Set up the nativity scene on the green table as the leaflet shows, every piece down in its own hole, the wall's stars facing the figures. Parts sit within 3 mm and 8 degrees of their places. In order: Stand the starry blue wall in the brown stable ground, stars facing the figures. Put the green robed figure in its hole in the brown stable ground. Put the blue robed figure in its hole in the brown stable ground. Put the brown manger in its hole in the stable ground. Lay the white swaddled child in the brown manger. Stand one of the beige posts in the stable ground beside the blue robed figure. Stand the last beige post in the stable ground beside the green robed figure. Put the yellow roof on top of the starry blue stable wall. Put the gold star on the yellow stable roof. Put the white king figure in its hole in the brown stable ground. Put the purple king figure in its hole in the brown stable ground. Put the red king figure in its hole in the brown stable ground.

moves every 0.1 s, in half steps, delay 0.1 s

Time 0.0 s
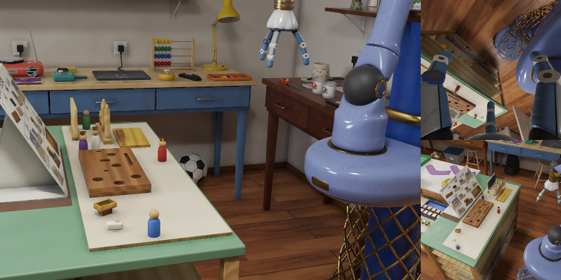C517 R555559648500600500554500416142t500418647i571541647m429541647e632493624

hold
B502497498
B507490494
B514480488
B520470482
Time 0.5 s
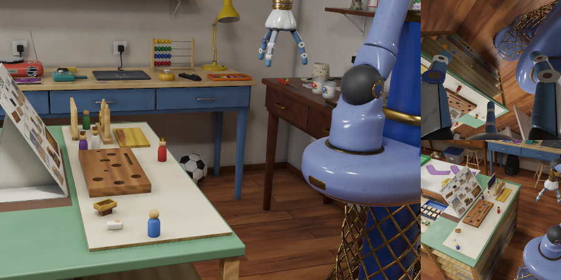C517 R552559650500600500553500415142t500418647i571541647m429541647e631493624

B526461477
B530454473
B534449469
B537444466
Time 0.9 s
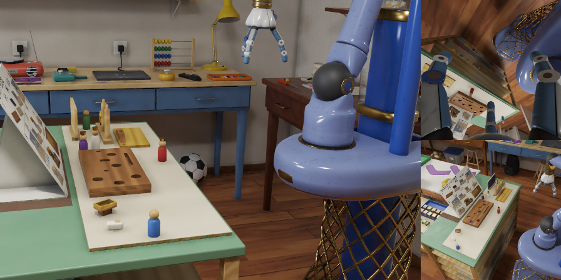C517 R538559663500600500547500412142t500418647i571541647m429541647e616493631

B538442465
B537444467
B536446468
B532451471
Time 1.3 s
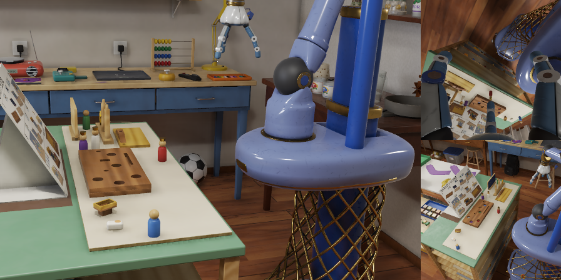C517 R518559683500600500538500407142t500418647i571541647m429541647e593493643

B528458474
B524465479
B517475485
B510485491
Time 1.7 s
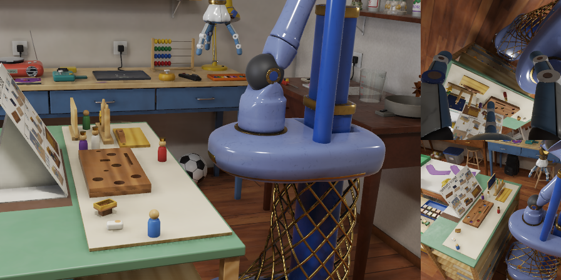C517 R506559697500600500531500405142t500418647i571541647m429541647e577493654

hold
hold
hold
hold
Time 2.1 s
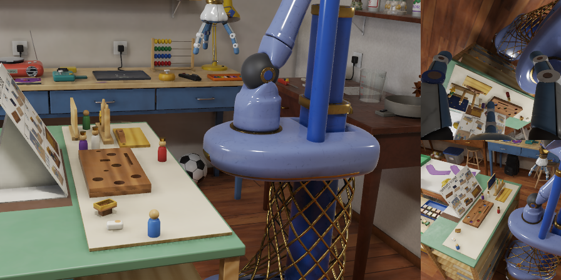C517 R505559700500600500530500405142t500418647i571541647m429541647e573493656

hold
hold
R494500497500508500500t500504500i496498500m504498500
R484502494500518500500t500510500i491495500m508495500
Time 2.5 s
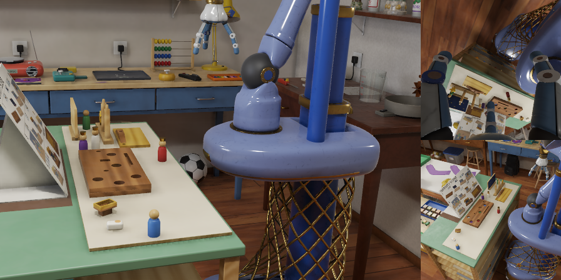C517 R504559700500600500530500405142t500418647i571541647m429541647e573493656

R469508491500536500500t500512500i490494500m510494500
R457512490500552500500t500510500i491495500m509495500
R447514489500564500500t500507500i491495500m509495500
R443514486500570500500t500505500i491495500m509495500
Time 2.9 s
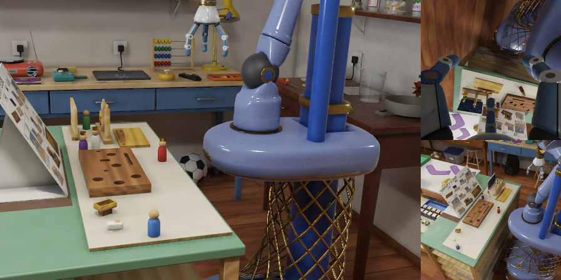C517 R498561698501600500501500400120t500432647i559534647m441534647e566489653

R441514486500572502500t500505500i491495500m509495500
R439514484500574502500t500506500i491495500m509495500
R439514484500574502500t500507500i491495500m509495500
R439516484500572500500t500508500i491494500m510494500
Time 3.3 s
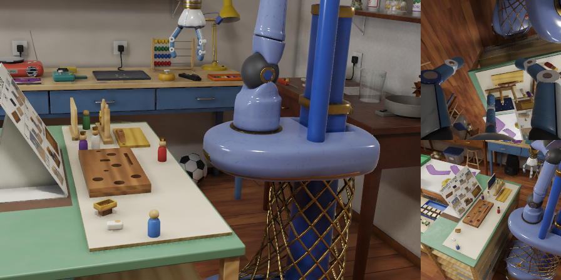C517 R485564695501600499450500413098t500439647i547528647m452528647e549483646

R441516486500572502500t500508500i490494500m510494500
R441516486500574502500t500508500i490494500m510494500
R439516486500574502500t500508500i489494500m510494500
R439516486500572500500t500508500i489494500m511494500
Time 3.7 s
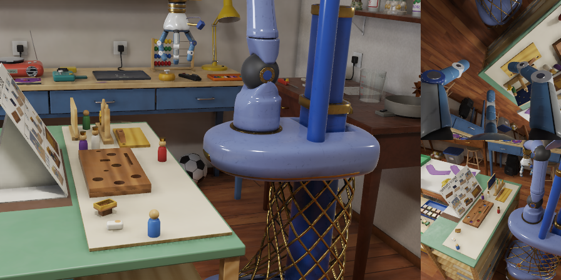C517 R473568692500600499413500451073t500450647i536521647m464521647e532482640

R439518486500574500500t500512499i495497499m505497499
R439518486500572502500t500512499i496498499m504498499
R439516486502572502500t500512500
R441516486502572502500t500504499i491495498m509495498
